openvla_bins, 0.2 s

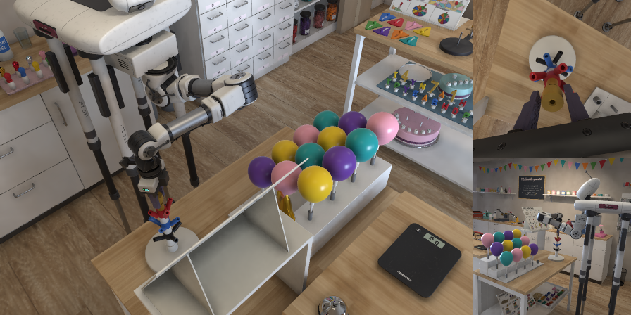R -240 127 1237, 5 72 70, 14 -70 71, 38. Base. Camera 2004, -5 -71 -70

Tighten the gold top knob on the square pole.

128 128 128 128 128 128 77 128 128 128
